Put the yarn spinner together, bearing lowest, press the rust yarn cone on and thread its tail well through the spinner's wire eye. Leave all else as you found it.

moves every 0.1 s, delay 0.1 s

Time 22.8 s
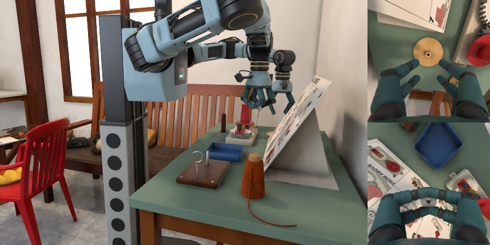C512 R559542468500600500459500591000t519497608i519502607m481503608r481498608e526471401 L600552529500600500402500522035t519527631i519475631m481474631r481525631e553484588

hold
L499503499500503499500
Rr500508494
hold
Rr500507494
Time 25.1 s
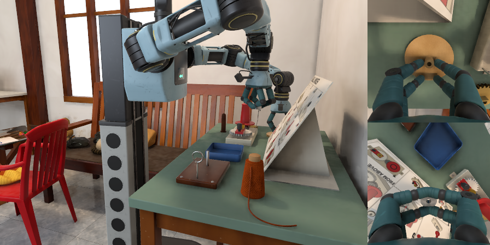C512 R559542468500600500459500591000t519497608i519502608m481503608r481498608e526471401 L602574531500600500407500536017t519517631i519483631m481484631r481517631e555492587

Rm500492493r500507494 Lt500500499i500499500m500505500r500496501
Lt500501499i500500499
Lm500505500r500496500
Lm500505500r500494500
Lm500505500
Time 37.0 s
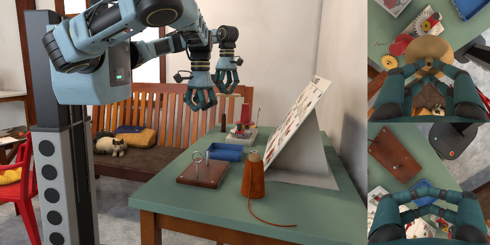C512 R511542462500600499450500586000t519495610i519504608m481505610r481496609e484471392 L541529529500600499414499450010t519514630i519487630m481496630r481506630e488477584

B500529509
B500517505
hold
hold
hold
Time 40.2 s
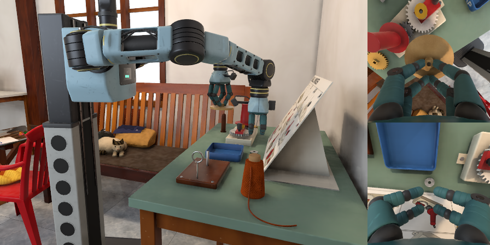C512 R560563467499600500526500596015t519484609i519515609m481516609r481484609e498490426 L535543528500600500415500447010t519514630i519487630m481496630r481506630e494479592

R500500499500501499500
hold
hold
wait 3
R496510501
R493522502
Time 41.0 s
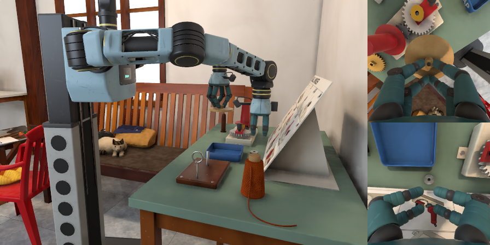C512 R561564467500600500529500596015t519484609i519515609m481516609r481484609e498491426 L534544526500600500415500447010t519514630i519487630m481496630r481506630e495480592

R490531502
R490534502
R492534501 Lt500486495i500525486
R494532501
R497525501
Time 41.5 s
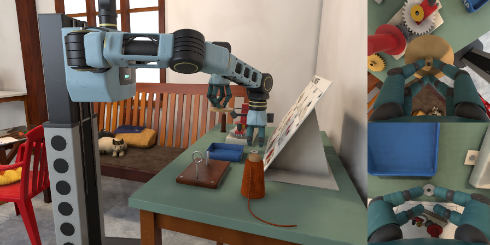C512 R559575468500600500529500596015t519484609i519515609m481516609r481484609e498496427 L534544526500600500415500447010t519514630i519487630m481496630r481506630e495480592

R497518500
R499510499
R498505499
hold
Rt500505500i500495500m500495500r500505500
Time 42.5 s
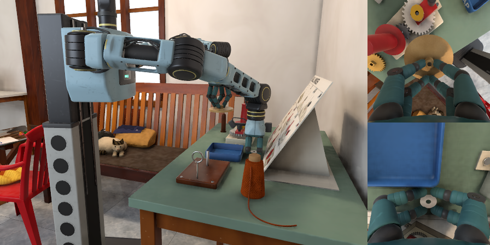C512 R558582469500600500529500596004t519490608i519510608m481511608r481490608e498500428 L534544526500600500415500447010t519515631i519488630m481496630r481506630e495480592

Rt500504501i500496501m500496501r500504501
Rt500501499i500497498m500497498r500503498
Rt500507494i500489491m500489491r500511491
Rt500512490i500482484m500483484r500517484
Rt500511490i500483484m500483484r500517484
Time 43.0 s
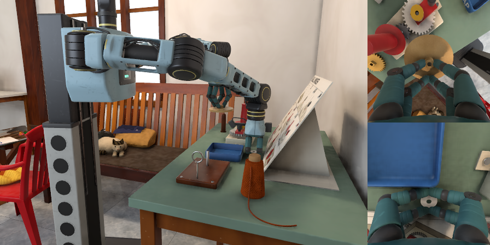C512 R558582469500600500529500596000t519494608i519507608m481507608r481494608e498500428 L534544527500600500415500447010t519514631i519488630m481496630r481506630e495480592

Rt500511491m500484485r500516485
Ri500485486m500485486
R499497499
R499493499
R498485498500499500500
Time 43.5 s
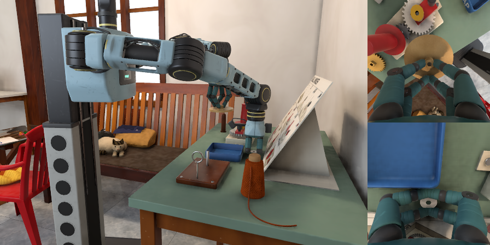C512 R558582469500600500529500596000t519497606i519503605m481503605r481497606e498500428 L534544526500600500415500447010t519514631i519488630m481496630r481506630e495480592

R496475497500496500500i500485486m500485486r500516485
R491469493500491500500
R484467487500485500500
R477470480500481500500t500511491
R471476475500478500500r500516484 L499499499501500499500
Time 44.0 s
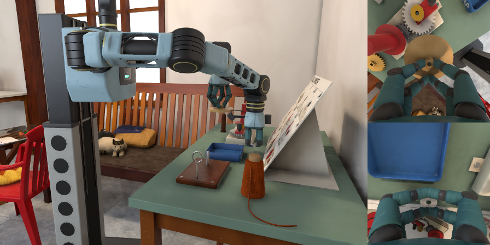C512 R556573467500600500521500598000t519497607i519502606m481503606r481497607e498494422 L534544527500600500415499447010t519514631i519488630m481496630r481506630e495480592

R467482472500477501500m500484485e486478460
R465487470500476501500i500484485e483483459
R464490469500476501500e481486460
R464492469500476501500i500485486m500485486r500516485 L499500500500500500500
R464493469500476501500t500510491r500515485
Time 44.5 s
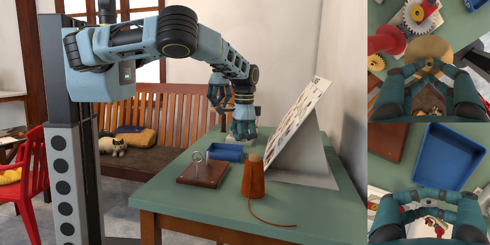C512 R544566456501600500489500599000t519497607i519502606m481503606r481497607e492485405 L534544526500600500415500447010t519514631i519488630m481496630r481506630e495480591

R464493469500476501500i500486487m500485487
R464493469499476501500t500510492m500486487r500515486
R464493469499475501500 Li500523488
R465494470499476501500i500487489m500487488r500514487
R468494473500478501500t500508494i500488490m500488490r500512489
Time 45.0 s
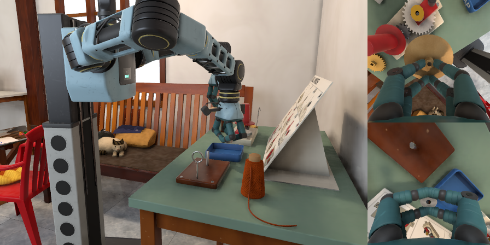C512 R531564445501600500460500592000t519497607i519502607m481503607r481497608e481482390 L534544526500600500415500447010t519514631i519488630m481496630r481506630e495480592

R474496478500483501500i500489491
R483497486500489501500t500507495i500490492m500490492r500511491
Rt500506495i500490493r500510492
Rt500506496i500491494m500492494r500509493
Rt500505496i500492494r500508493
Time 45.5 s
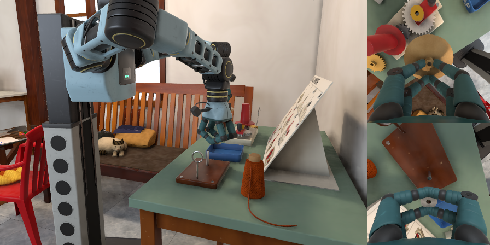C512 R521562435501600501438500579000t519497608i519503607m481503607r481497608e472482381 L534544526500600500415500447010t519514631i519488630m481496630r481506630e495480591

Ri500493495m500493495r500507494
Rt500504497i500494496m500494496r500506495
Ri500494495
Ri500494496
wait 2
R492502495
R485504491
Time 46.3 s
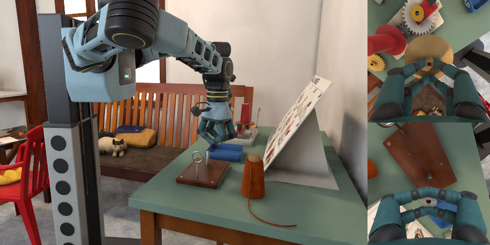C512 R521562435500600500438500578000t519497608i519502608m481503608r481497608e472482381 L534544526500600500415500447010t519514631i519488630m481496630r481506630e495480591

R481505488
R481506489
R487506492
R493506496 Li501522489
R497506499
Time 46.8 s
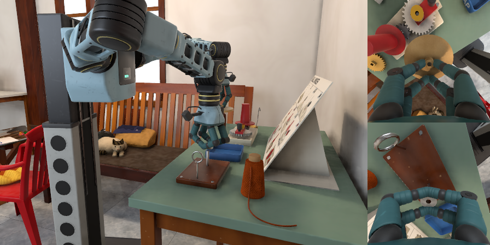C512 R515564431501600501438500578000t519497608i519502608m481503608r481497608e467484377 L534544526500600500415500447010t519514631i519488630m481496630r481506630e495480591

R498506500
R499507500
R498508500
R499507500
hold
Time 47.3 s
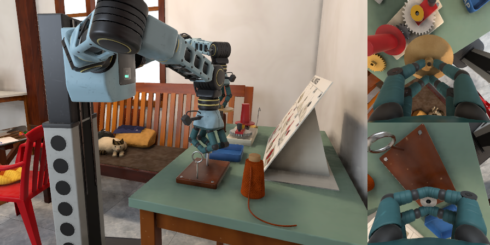C512 R515567431500600500438500578000t519497608i519502608m481503608r481497608e467485377 L534544526500600500415500447010t519514631i519487630m481496630r481506630e495480591

hold
hold
hold
R499511500e505501503
R499521500e508504505
R499527500e509508505
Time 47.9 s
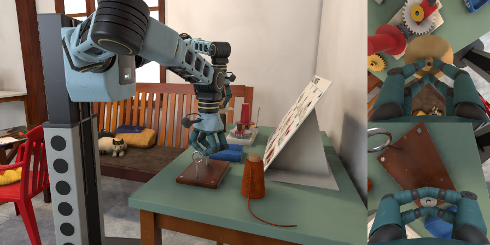C512 R515569431500600500438500578000t519497608i519502608m481503608r481497608e468485377 L534544526500600500415500447010t519514631i519487630m481496630r481506630e495480591

R499525500t500503497i500495496m500495496r500505495e508512505
R499517500t500499498i500500498m500500498r500500497e504511502 Le500497499
Rt500490500i500510501m500509501r500491500
Rt500486501i500517502m500516502r500484501
Rt500486502i500517503m500517503r500483502
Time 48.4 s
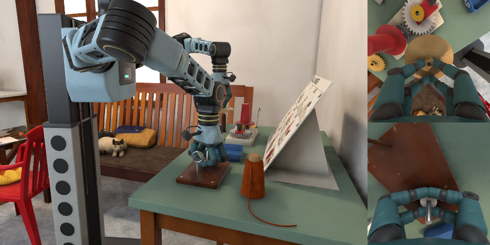C512 R515578431500600500438500578000t519491608i519506607m481506607r481493608e470489378 L534544526500600500415500447010t519514631i519487630m481496630r481506630e495479591

Rt500491501i500513501m500513501r500488501
Rt500494500i500509500m500505500r500492500
Rt500496500i500506500r500495500
Rt500497501
Rt500501500i500498500m500498500r500502500
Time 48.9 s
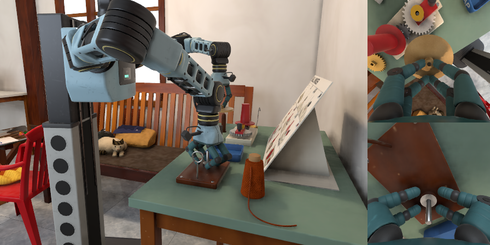C512 R515577431500600500438500578028t519479608i519523608m481520609r481477608e470489378 L534544526500600500415500447010t519514631i519487630m481496630r481506630e495479591

Rt500505498i500492497m500494497r500508497
Rt500508496i500487494m500489494r500513494
Rt500508496i500488493m500489493r500512493
Rt500497502i500504503m500505503r500496503
hold
R501490501i500508505
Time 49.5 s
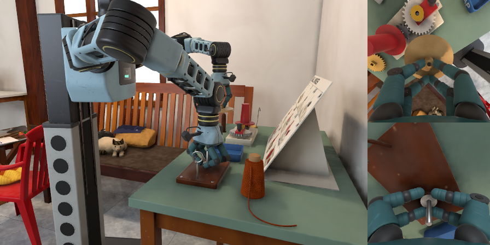C512 R515578431500600500438500578011t519485606i519512604m481511604r481488604e470489378 L534544526500600500415500447010t519514631i519487630m481496630r481506630e495479591

R503474502 Lt500484492i501522489
R508462504500494500500
R512461506500486500500
R518463509500476500500
R524464512500469500500
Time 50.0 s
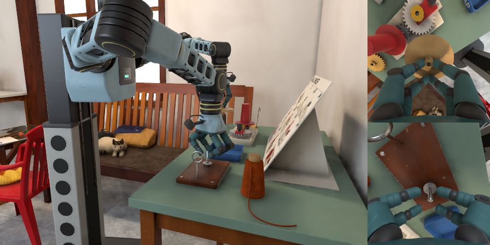C512 R517568432500600500434500575023t519480609i519520609m481519609r481480609e469486378 L534544526500600500415500447010t519513630i519487630m481496630r481506630e495479591

R530465514499464500500
R533465515499461500500 Lt500485494i501524488
R535466516500460500500e522488523
R536467517500460500500e522489525
R534469516500463499500e521491525
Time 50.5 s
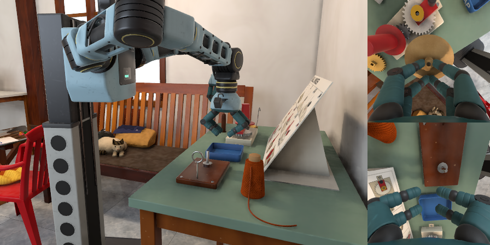C512 R529554437500600500406500535023t519480609i519520609m481519609r481480609e476481384 L534544526500600500415500447010t519513630i519487631m481496630r481506630e495479591

R529473514500467499500e518493523
R521480510500476499500
R511488506500486499500
hold
hold
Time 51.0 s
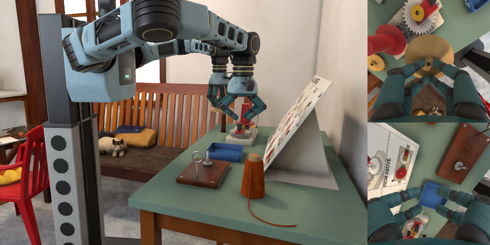C512 R540545442500600500400500494023t519480609i519520609m481519609r481480609e483478392 L534544526500600500415500447010t519513630i519487631m481496630r481506630e495479591

hold
R499500499500500500500
hold
R499500500
hold
B500494498
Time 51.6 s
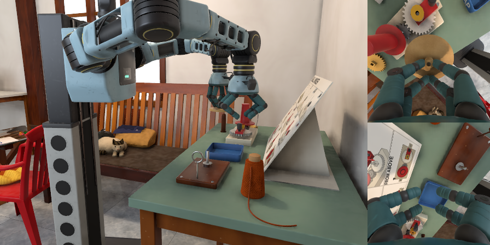C512 R540544442500600500400500492023t519480609i519520609m481519609r481480609e483478393 L534544526500600500415500447010t519513630i519487631m481496630r481506630e495479591

B499483495
R499500497 B499470491
B498460487
B497451484
B497444482
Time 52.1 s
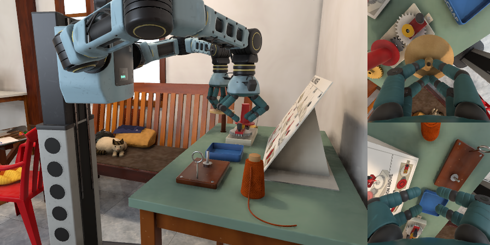C512 R538544428500600499400500495023t519480609i519520609m481519609r481480609e478478379 L533545512500600500414500449010t519513630i519487631m481496630r481506630e496479577

B497439481
B497437481
B497438481
B497441481
B497446483
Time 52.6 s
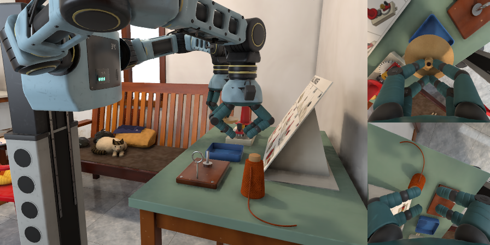C512 R527544387500600500400500502023t519480609i519520609m481519609r481480609e465478344 L529544471500600500410500456010t519513630i519487631m481496630r481506630e496479540

B498454486
B498464489
B499475492
B499488496
Lt500485494i501524488
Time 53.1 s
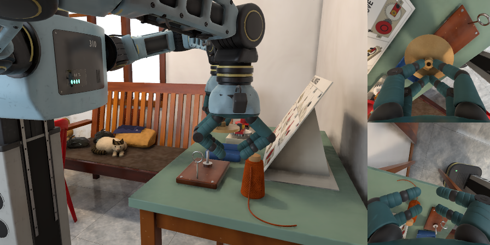C512 R518544359500600500400500507023t519480609i519520609m481519609r481480609e454478319 L524544443500600501408501460010t519513630i519487631m481496630r481506630e494479514

Li501524488
Li501524488
Li501524488
Li501524487
hold
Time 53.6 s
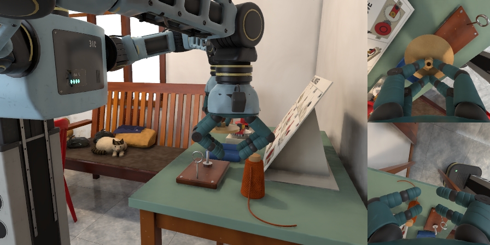C512 R518544359500600500400500507023t519480609i519520609m481519609r481480609e453478318 L524545443500600500408500460010t519513630i519487631m481496630r481506630e494479513

hold
R500500501500499500500 L500501502
R506504501500492500500 L503512506
R513509502500484500500 L506523511
R522515503500475500500 L507529514
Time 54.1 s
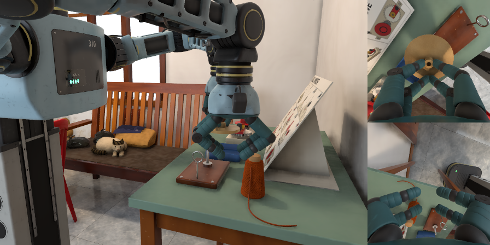C512 R518545359500600500400500505023t519480609i519520609m481519609r481480609e454479319 L524545443500600500408500460010t519513630i519487630m481496630r481506630e494479513

R528519504500468500500 L507528514
R532522505500464499500 L505520511i501524488
R533523504500462499500 Li501524488
R533523504500461499500 Li501524487
R532522504500462499500 Li501524487
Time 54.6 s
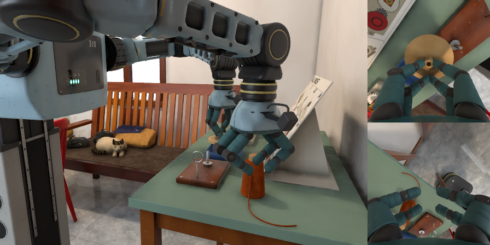C512 R529552360499600500407499464023t519480609i519520609m481519609r481480609e462485326 L527555448500600500408500460010t519513630i519487631m481496630r481506630e494484515

R529520504500466498500 Li501524488
R523516504500472498500 Li501524488
R515510502500482498500 Li501524487
R508505501 Li501524487
R503501500500496499500 Li501524487
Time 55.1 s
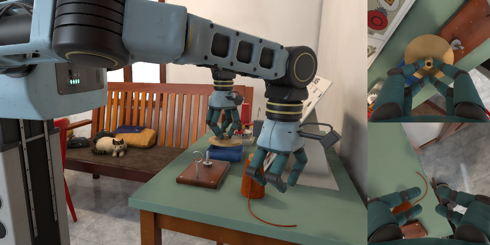C512 R540560362499600500431499427023t519480609i519520609m481519609r481480609e469492337 L527555448500600500408500460010t519513630i519487630m481496630r481506630e494484515

Li501524488
R499500500 Li501524488
Li501524487
Li501524487
Li501524487
Li501524487
Li501524487
Li502524487
Li502524487
Li502524487
Li502524487
L494500495i502524487
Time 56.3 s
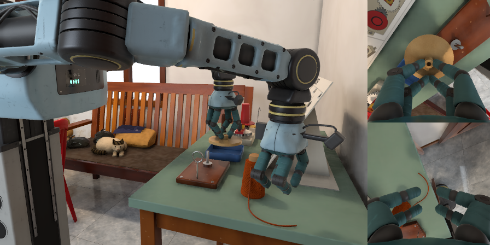C512 R542561362500600500434500425023t519480609i519520609m481519609r481480609e470492338 L527555448500600500408500460010t519514630i519487630m481496630r481506630e494484515

L484500486i502524487
L475500478i502524487
L469500473i502524487
L468501473i502524487
L470501475i502524487e507495484
